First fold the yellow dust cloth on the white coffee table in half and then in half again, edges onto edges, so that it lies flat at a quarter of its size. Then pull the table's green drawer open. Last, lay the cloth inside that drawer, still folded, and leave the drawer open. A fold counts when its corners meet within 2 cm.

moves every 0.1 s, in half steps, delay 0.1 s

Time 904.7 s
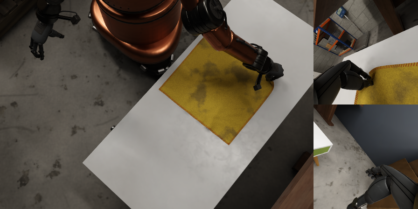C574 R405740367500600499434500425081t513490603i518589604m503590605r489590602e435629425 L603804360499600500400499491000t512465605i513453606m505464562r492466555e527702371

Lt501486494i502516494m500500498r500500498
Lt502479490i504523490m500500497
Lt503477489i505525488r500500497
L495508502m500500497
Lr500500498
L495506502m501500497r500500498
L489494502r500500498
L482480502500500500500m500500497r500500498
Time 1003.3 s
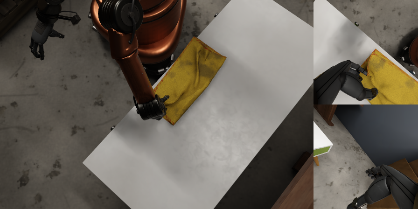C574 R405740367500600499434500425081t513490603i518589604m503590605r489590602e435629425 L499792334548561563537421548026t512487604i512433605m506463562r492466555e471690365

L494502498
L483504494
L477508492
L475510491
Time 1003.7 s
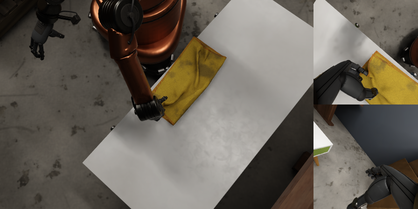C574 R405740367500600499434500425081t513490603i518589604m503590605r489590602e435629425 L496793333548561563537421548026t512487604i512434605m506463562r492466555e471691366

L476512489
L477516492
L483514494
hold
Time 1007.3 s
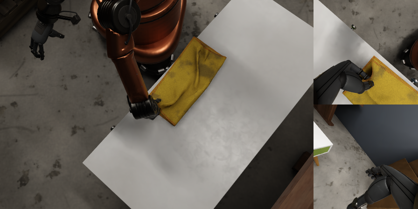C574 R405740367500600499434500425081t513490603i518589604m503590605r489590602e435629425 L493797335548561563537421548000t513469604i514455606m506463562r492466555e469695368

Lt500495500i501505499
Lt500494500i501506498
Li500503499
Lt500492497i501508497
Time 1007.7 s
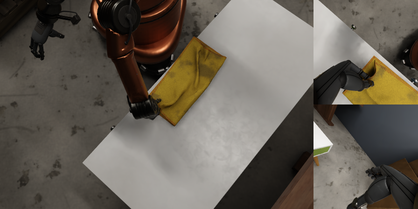C574 R405740367500600499434500425081t513490603i518589604m503590605r489590602e435629425 L493797335548561563537421548000t513468606i514456606m506463562r492466555e469695368

Lt501488495i502512495m500500498r500500498
Lt501485494i502515494m500500497
Lr500500497
L500500500t501486495m500500497
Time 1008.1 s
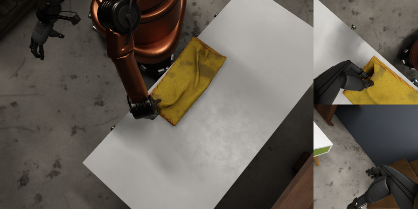C574 R405740367500600499434500425081t513490603i518589604m503590605r489590602e435629425 L493797335548561563537421548000t513467605i517457606m506463560r492466554e469695368

L499502497i496509496r500500498
Lt504492497m500500497r500500498
L498502499i496506497r500500498
L498504499t505492497i497507496m500500497r500500498
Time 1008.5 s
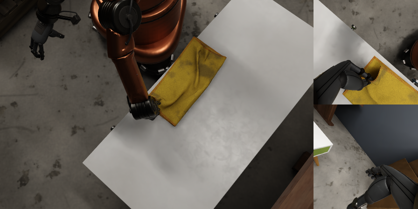C574 R405740367500600499434500425081t513490603i518589604m503590605r489590602e435629425 L493798335549561563537421548000t508460603i519463604m506463557r492466551e469696368

L499504497i498509496r500500498
L499504497t507493498m500500498r500499498
L499504497m500499498
L499504497t508492498r500499499
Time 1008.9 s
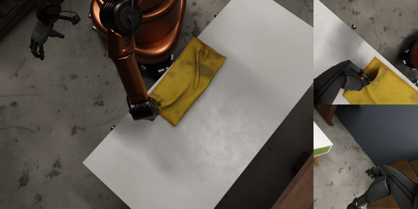C574 R405740367500600499434500425081t513490603i518589604m503590605r489590602e435629425 L492799334549561563537421548000t505459602i516462604m506463555r492466549e470697368

L497504497
Li502509496r500499499
L498504499
L499504497t509491498
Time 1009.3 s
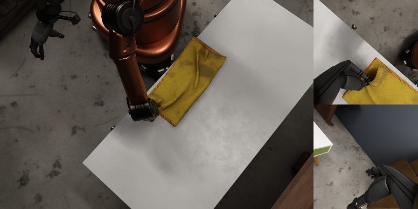C574 R405740367500600499434500425081t513490603i518589604m503590605r489590602e435629425 L492800334548561563537421548000t505460602i515463603m506462553r492465548e471698368

L499504497
hold
L498500499
hold
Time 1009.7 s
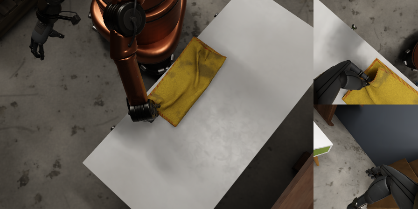C574 R405740367500600499434500425081t513490603i518589604m503590605r489590602e435629425 L491801333548561563537421548000t504460603i515464603m506462553r492464547e472700369

L500500500t509490497
hold
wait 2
L491500501
L482500502
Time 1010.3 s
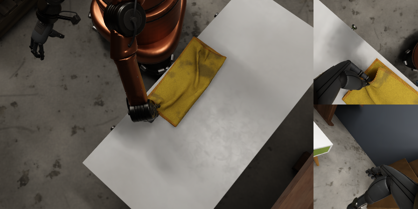C574 R405740367500600499434500425081t513490603i518589604m503590605r489590602e435629425 L491801333548561563537421548000t504460603i515464603m506462553r492464547e472700369

L478502501
L479502499
L480504495
L484504492
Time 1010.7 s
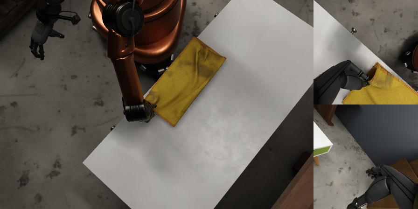C574 R405740367500600499434500425081t513490603i518589604m503590605r489590602e435629425 L487801333549561563537421548000t504460603i515464603m506462553r492464547e471702370

L491504495
hold
hold
hold
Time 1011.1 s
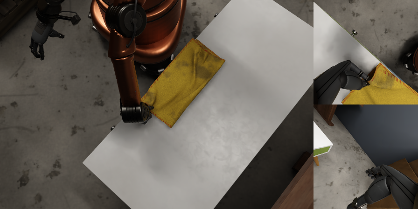C574 R405740367500600499434500425081t513490603i518589604m503590605r489590602e435629425 L485802332548561563537421548000t504460603i515464603m506462553r492464547e472703370

L498496499t509492498i501506497
L498494499t508502501i499496501m500500502r500501503
L499492497t508513502i498485502m500501504r500502507
L498492499t508517502i497480503m500502507
L498492499t509518501i496477502m500501506r500500505
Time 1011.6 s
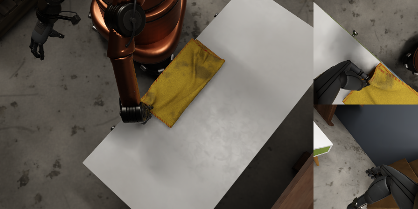C574 R405740367500600499434500425081t513490603i518589604m503590605r489590602e435629425 L484801332548561563537421548000t505462603i516464603m506462555r492466550e472703370

L498494499t506511500m500500502r500500503
L496494499t501503500i499497500m500500502
L494494498
L493494495t499498500
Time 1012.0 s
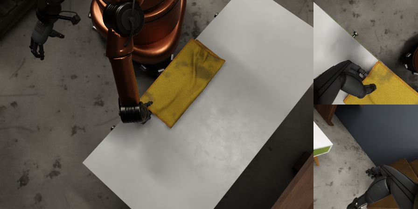C574 R405740367500600499434500425081t513490603i518589604m503590605r489590602e435629425 L484800332548561563537421548013t514479604i512442605m506463560r492466556e471701370

L490494492t499499500i500502500
L489496490
L488496487
L486494485
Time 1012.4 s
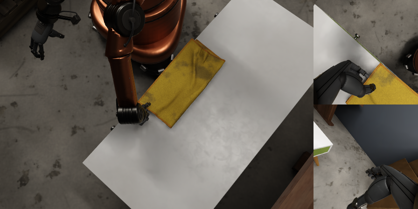C574 R405740367500600499434500425081t513490603i518589604m503590605r489590602e435629425 L482799330549561563537421548011t513477604i512444605m506464562r492466556e472702370

L484490484
L487484483
L488480485e546524501
L494486492e535518502
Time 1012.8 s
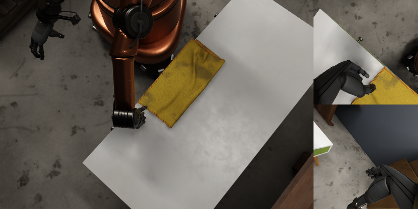C574 R405740367500600499434500425081t513490603i518589604m503590605r489590602e435629425 L479797326549561563537421548011t513477604i512444605m506464562r492466556e478706370

Le513508500
hold
hold
L503500499499506504500t500506500i500494500e458466494
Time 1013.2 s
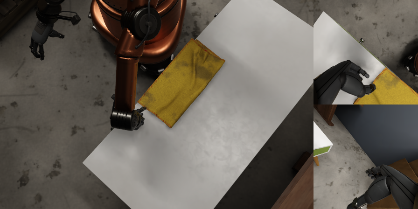C574 R405740367500600499434500425081t513490603i518589604m503590605r489590602e435629425 L478795325548561563537421548011t513477604i512444605m506464562r492466556e483709370

L503498503495510507500e424440488
L500496511495512507500
L505498510494516511500
L508498513490522516500
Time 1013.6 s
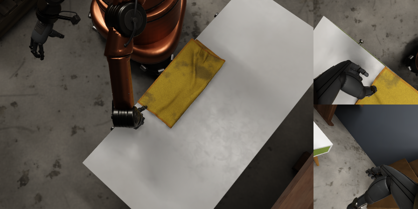C574 R405740367500600499434500425081t513490603i518589604m503590605r489590602e435629425 L478795326550564558543423548019t513483604i512439605m506463562r492466556e472700369

L510496519489526519500
L512498521488528521500
L512498519486528521500
L512498519486530521500
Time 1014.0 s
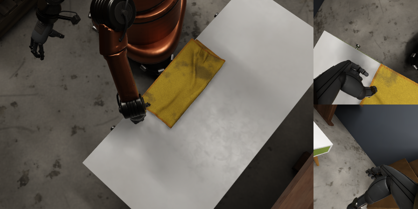C574 R405740367500600499434500425081t513490603i518589604m503590605r489590602e435629425 L480795329549575543562435543020t513483604i512438605m506464562r492466556e466687367

L514498520489530519500
L514498520489530519500
L514498520488530521500
L514498520488530521500
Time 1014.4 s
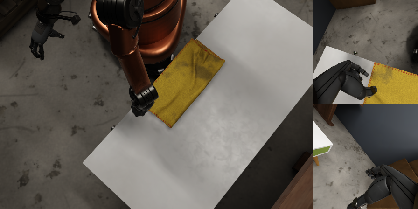C574 R405740367500600499434500425081t513490603i518589604m503590605r489590602e435629425 L483795333544586525580449533020t513483604i512438605m506463562r492466556e475676362

L515500518488530521500e597480483
L514502515489528519500
L512512515491520514500
L510528520495510507500
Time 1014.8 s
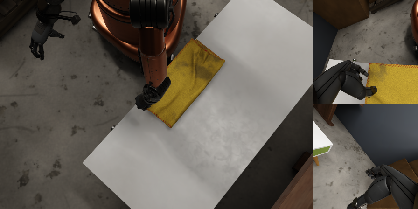C574 R405740367500600499434500425081t513490603i518589604m503590605r489590602e435629425 L485796336534594508592465518020t513483604i512438605m506464562r492466556e494671358

L510534519
L507530511
L501520504
hold
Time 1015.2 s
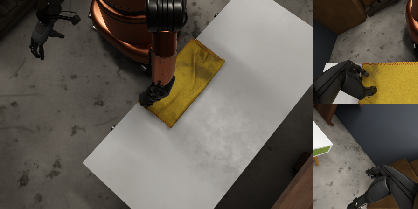C574 R405740367500600499434500425081t513490603i518589604m503590605r489590602e435629425 L487802339531595505594469514019t513483604i513440605m506464562r492466556e500677358

hold
Li500497501
Li500496501
L501506504
L492506510i500495501
